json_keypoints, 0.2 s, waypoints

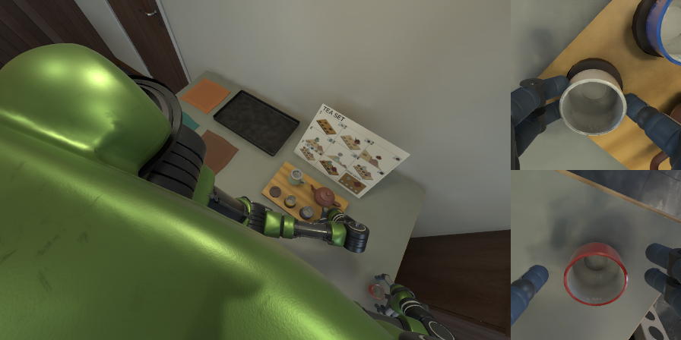R 261 -456 43, 0 0 -100, -89 -45 0, 82, tips 0 -50 146, 12 49 146, -12 49 146. L 358 -146 66, 0 0 -100, 75 66 0, 43, tips 0 29 145, 12 -30 146, -12 -31 147. Base. Head 37 65. Camera 80 35 892, 33 25 -91, 61 -80 0
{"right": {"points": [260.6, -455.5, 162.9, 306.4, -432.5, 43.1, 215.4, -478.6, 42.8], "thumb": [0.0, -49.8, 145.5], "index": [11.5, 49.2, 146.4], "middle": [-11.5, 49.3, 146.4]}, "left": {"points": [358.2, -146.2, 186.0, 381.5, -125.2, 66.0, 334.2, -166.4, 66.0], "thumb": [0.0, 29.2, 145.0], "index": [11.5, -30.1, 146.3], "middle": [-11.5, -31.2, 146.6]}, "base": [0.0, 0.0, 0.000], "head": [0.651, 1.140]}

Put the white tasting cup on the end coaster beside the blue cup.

{"right": {"points": [260.0, -451.2, 160.1, 303.1, -429.5, 40.2, 217.6, -472.9, 40.0], "thumb": [0.0, -44.8, 145.5], "index": [11.5, 45.2, 146.4], "middle": [-11.5, 45.3, 146.4]}, "left": {"points": [358.1, -146.2, 186.0, 376.2, -129.9, 66.0, 339.5, -161.8, 66.0], "thumb": [0.0, 28.2, 145.0], "index": [11.5, -29.1, 146.3], "middle": [-11.5, -30.2, 146.6]}, "base": [0.0, 0.1, 0.000]}
